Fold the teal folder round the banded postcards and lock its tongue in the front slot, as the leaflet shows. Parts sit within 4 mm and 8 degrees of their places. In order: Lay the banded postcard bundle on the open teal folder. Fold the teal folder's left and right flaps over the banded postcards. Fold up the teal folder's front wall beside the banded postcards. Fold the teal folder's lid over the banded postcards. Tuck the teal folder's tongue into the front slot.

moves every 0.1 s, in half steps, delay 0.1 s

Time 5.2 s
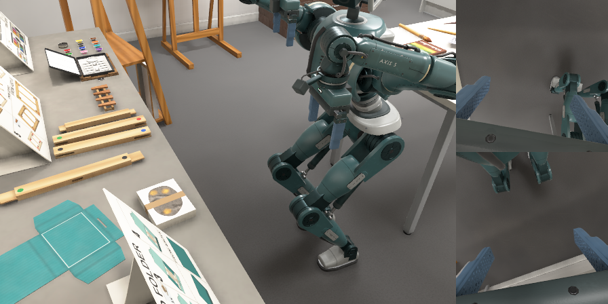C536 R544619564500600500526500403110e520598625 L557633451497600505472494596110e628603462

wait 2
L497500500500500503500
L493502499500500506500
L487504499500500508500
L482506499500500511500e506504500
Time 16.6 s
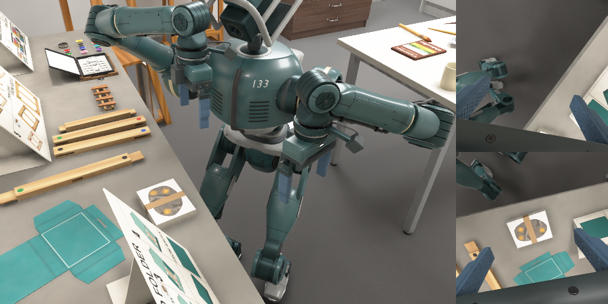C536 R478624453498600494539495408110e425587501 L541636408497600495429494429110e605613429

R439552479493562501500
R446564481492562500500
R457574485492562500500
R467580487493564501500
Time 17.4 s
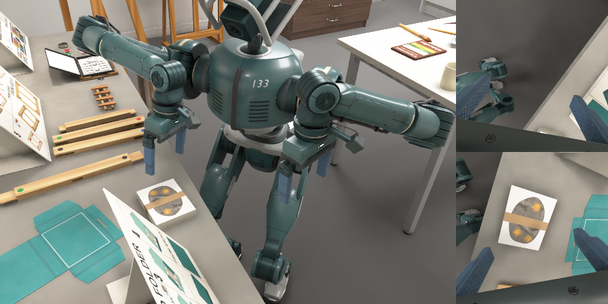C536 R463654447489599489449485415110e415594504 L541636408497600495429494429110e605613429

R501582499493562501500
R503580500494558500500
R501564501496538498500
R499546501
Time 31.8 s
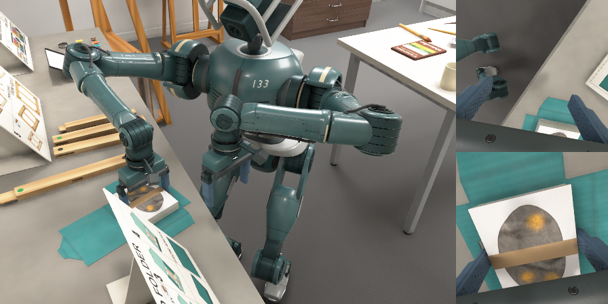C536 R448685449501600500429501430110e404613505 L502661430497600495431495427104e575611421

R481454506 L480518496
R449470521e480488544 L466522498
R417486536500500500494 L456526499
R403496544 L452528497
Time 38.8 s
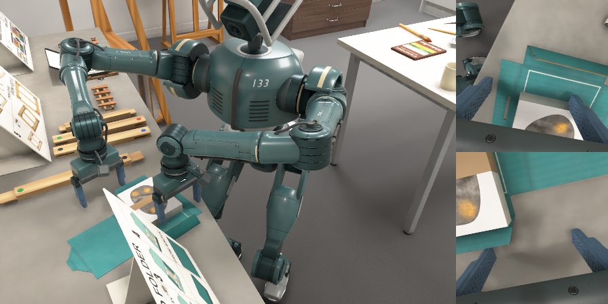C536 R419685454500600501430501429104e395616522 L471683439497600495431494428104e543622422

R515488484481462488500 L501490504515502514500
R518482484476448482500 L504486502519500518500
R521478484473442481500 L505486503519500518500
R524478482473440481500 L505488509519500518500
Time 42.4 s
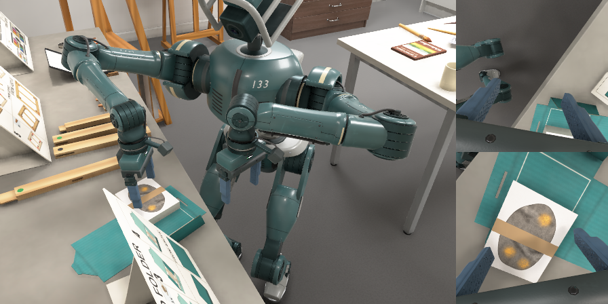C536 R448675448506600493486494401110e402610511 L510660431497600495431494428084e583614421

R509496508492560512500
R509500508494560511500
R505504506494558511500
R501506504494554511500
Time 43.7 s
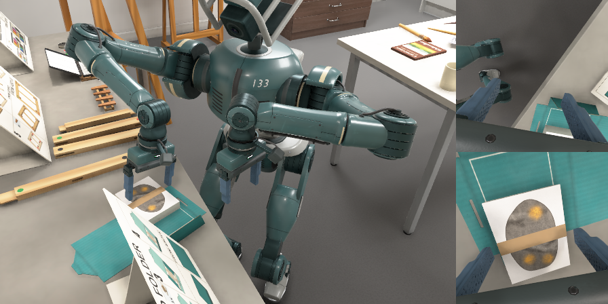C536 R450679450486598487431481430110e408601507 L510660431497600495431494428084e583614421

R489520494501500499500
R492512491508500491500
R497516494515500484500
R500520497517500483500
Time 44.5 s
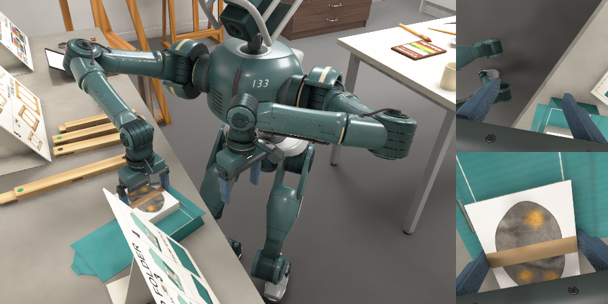C536 R448687449500600500429500429110e405610505 L510660431497600495431494428084e583614421

R500500500500500500484
hold
hold
hold
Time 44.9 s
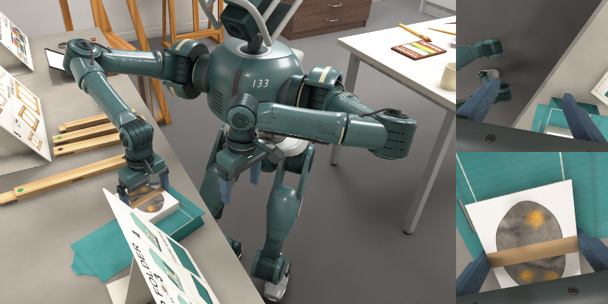C536 R448687449500600500429500429108e405610505 L510660431497600495431494428084e583614421

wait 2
R512484484
R525470465500498500500
R538476447500496500500
R541492444500496500500
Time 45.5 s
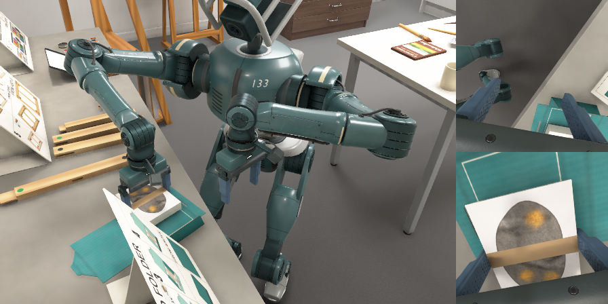C536 R451684445500600500429500429107e407609502 L510660431497600495431494428084e583614421

R529500463
R511498488
hold
hold
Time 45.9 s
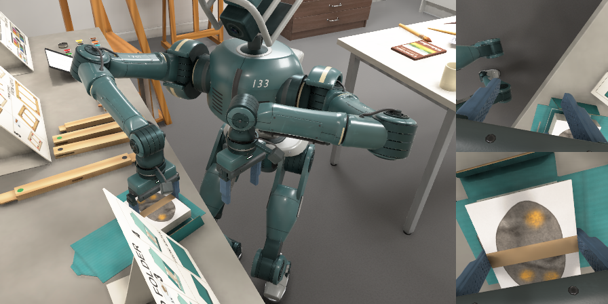C536 R457684438500600500431500428107e413610495 L510660431497600495431494428084e583614421

hold
hold
R484500509e492494512 L489502497496528501460
R468502521e481494527 L475504493490554501460
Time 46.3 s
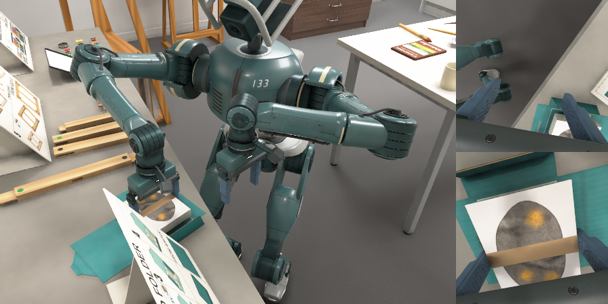C536 R456683438500600500431500428107e413610495 L510660431496600495429494430082e583614421

R452500540500502500500e465496548 L461508489487564501460
R442498555e454498563 L453510486487566501467
R434498559e454500568 L447508486487566501500
R434502556e458506570 L443508487486564499500
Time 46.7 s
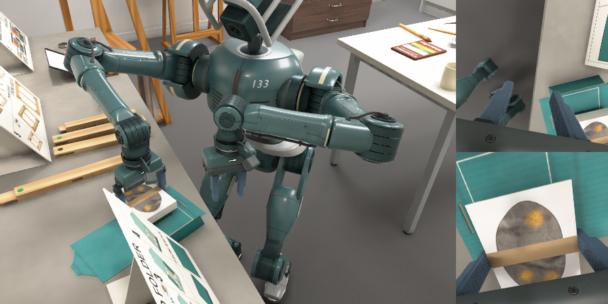C536 R445684447500600500430500428107e406609504 L501661428492599489405489471046e576615419

R433506554500502500500e462510571 L444510485487564501500
R432506553 L447512486487566501500
R445502544 L450514489487566501500
R459500532 L449518491487566501500
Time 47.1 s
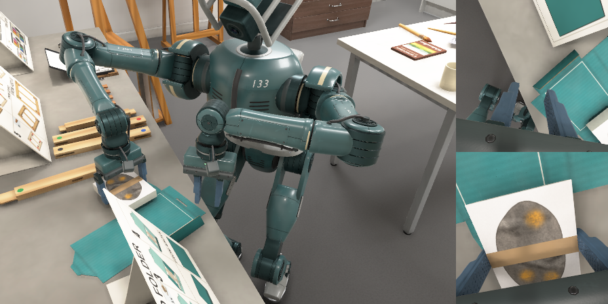C536 R431685459501600499429500429107e397611520 L489664424486598485403489521036e567616419

R478498517 L455526492487564501500
R493498507503502500500 L465534494489562499500
L480534496492548500500
R501500499500500500500 L493528498496528501500
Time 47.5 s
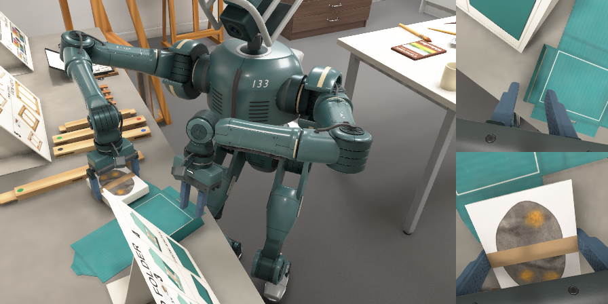C536 R427685462500600501429501430107e395612526 L480670422479597485422493563036e562620418

L497516500497512503500
hold
L500500500500500500500
hold
L500504500
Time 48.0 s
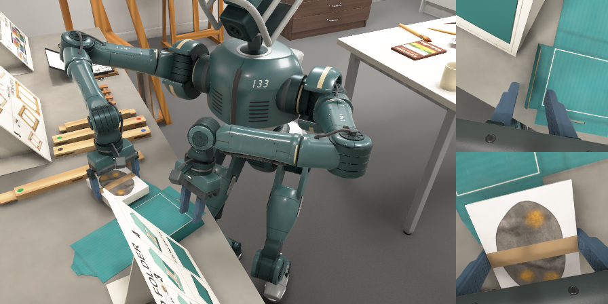C536 R427685462500600500429500429107e395612526 L479673422477596485428493569036e562623417

L501526499
L504550499
L504552499
L503538500
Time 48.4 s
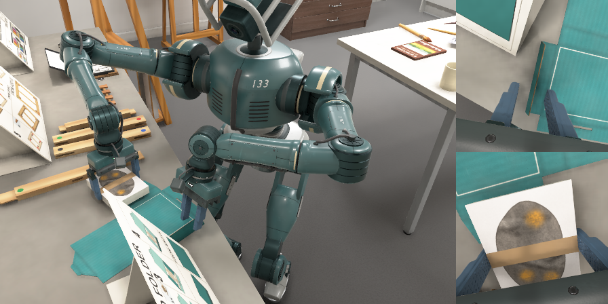C536 R427685462500600500429500429107e395612526 L479680422477596485428493569036e562626417

L501520501
hold
hold
L500500500500500500464
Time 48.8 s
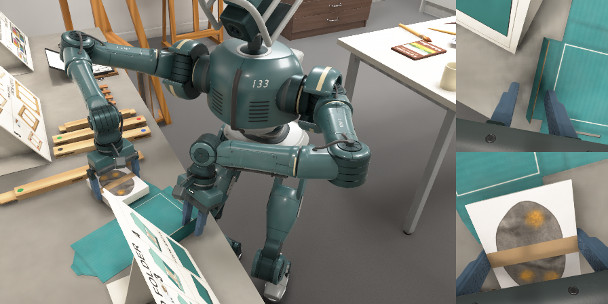C536 R427685462500600500429500429107e395612526 L480683422477596485428493569036e562628417

hold
hold
hold
hold
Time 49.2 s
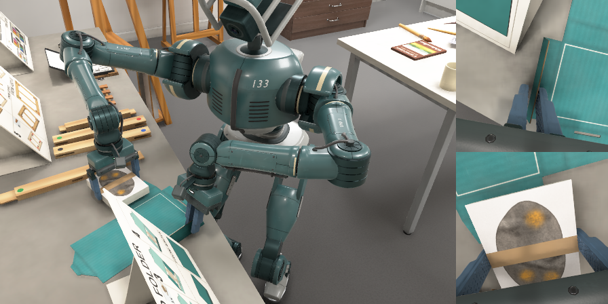C536 R427685462500600500429500429107e395612526 L480683422477596485428493569007e562628417

hold
hold
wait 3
L491498508e489490502
L481498517
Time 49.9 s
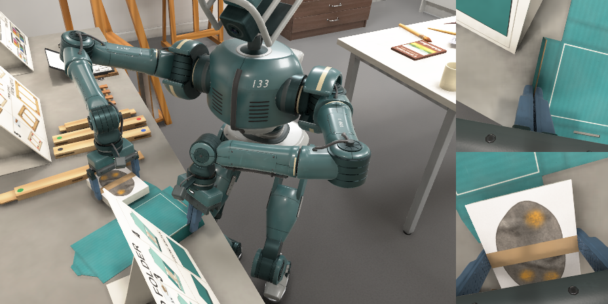C536 R427685462500600500429500429107e395612526 L480683422477596485428493569001e562628417

L471500528500502500500
L467502535
L464500538
L464498538500502500500
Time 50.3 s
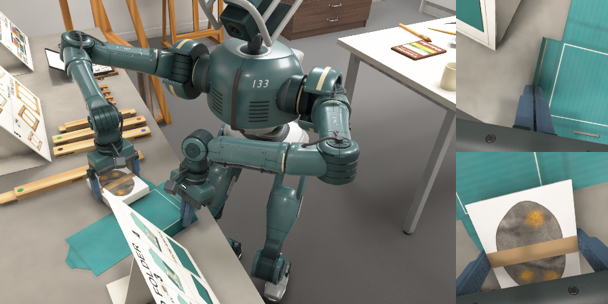C536 R427685462500600500429500429107e395612526 L474683427477596486429493570001e556627418

L470498532
R500500500 L477500523
R500508500 L487500512
R501516499
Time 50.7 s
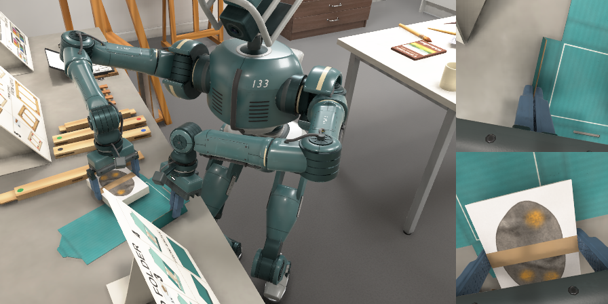C536 R427685462500600500429500429107e395612526 L467683434477596486429493570001e548627420

R501520499
R499518499 L501498499
R499514501 L500494500
L500490500
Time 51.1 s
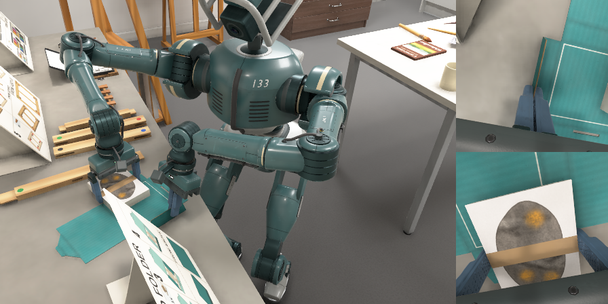C536 R427687461500600500429500429107e394613525 L467683435477596486429493570001e547627420

L499486501
L496482504
L493482507
L491484508
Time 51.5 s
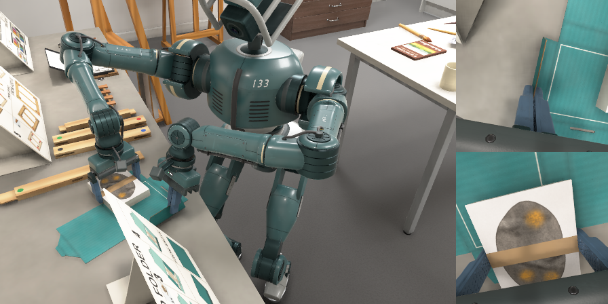C536 R427687461501600500429500429107e394614525 L466680435477596486429493570001e547625420

L488486511
L487488512
L485492513
L485494513
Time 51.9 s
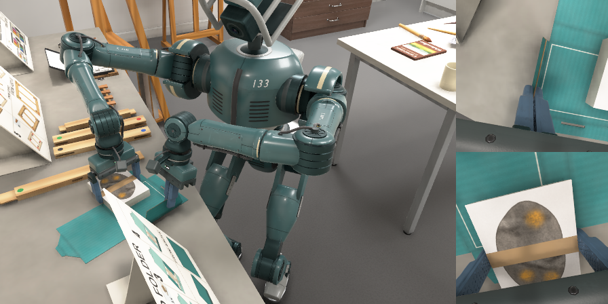C536 R427687461500600500429500429107e394614525 L464677437477596486429493570001e544624421

L490496509
hold
L497500500
hold
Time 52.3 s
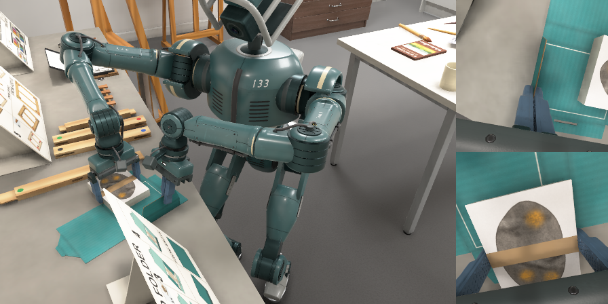C536 R427687461501600500429500429107e394614525 L462677439477596486429493570001e542623422

hold
hold
L499500499500500500540
L499500499500500500540
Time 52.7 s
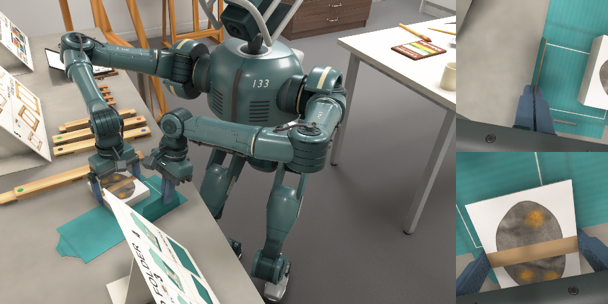C536 R427687461500600500429500429107e394614525 L462677439477596486429493570001e542623422

L499500499500500500540
L500500500500502500540
L500502500500500500532
L499502499500500500500
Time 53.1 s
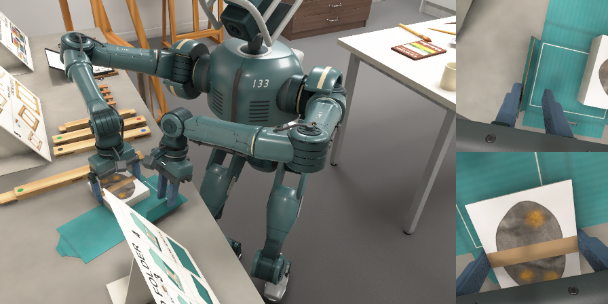C536 R427687461500600500429500429107e394613525 L462676439477596486430493571034e542623422

hold
hold
L501494499
L504474496
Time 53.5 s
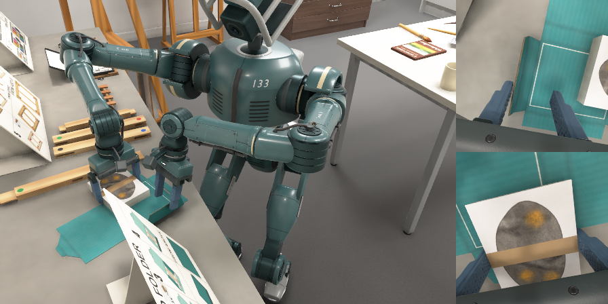C536 R427687461500600500429500429107e394613525 L462676439477596486430493571052e542623422

L507462493
L506474495
hold
hold
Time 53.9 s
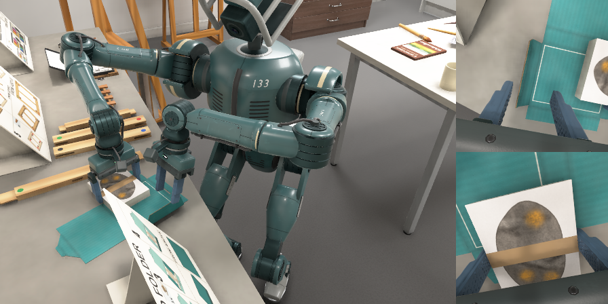C536 R427687461500600500429500429107e394613525 L464671438476596486430493571052e543621422

hold
hold
L497502500
L497504500
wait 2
L505496493504474499500
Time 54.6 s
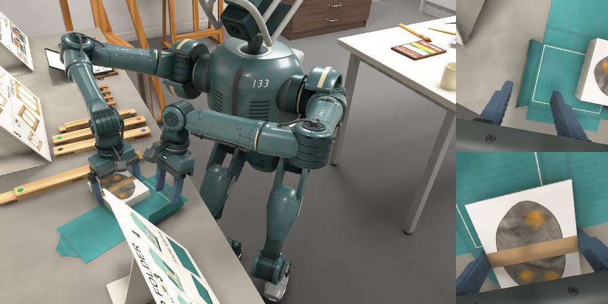C536 R427687461500600500429500429107e394613525 L463671438477596486430493571052e543621422

R499512501 L513492488510450499500
R497500500 L521490481511440501500
R499486499 L527490479511440501540
R507484493 L531488481511440501540
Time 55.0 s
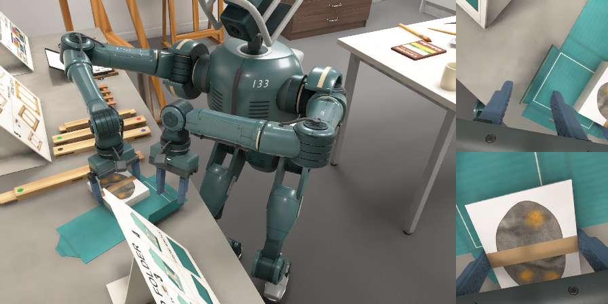C536 R427687461500600500429500429107e394613525 L467670436482597485410490542052e544620422

R521490487 L535488482510440499540
R535498479e515486465 L536494484510440499539
R544500474e521484457 L536500486510440499500
R548496473 L536502489513442499500
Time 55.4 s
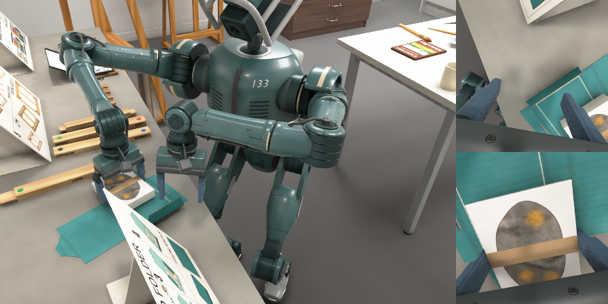C536 R432686458500600500429501429107e396612521 L475668432489598486401488497087e549619421

R547494474 L536502489513442499500
R547498477500498500500 L536502492511440501500e532496493
R544506480 L536502492510440499500
R532510485 L532502493510440499500
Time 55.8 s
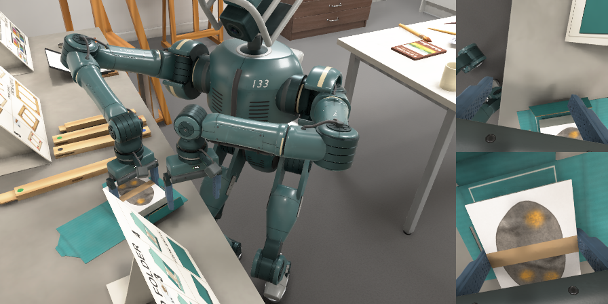C536 R442685453500600501430500429107e401609512 L483668431494599490412490454103e555619419

R517514492500500500514 L523504498510444499500
R509510498 L511502501507466499500
R503506500 L503500500503488500500
hold
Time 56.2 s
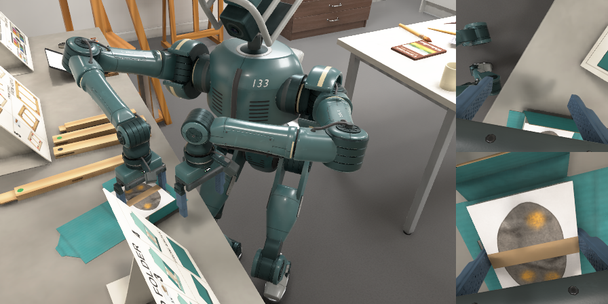C536 R446687451500600500430500429110e403610507 L487668431497600495431494428103e560620418

hold
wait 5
R499500501 L501500501
hold
hold
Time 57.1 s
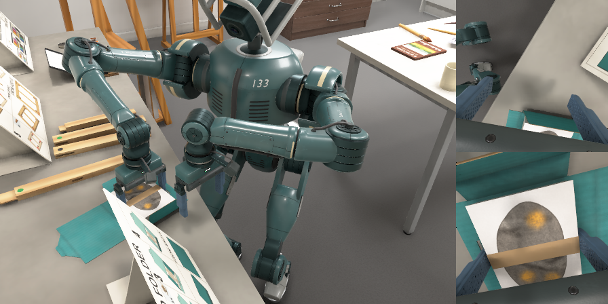C536 R446688451500600501430500429110e403610507 L487668431497600495431494428103e560620418

hold
R500478500
R499454501
R493446504
R481454509
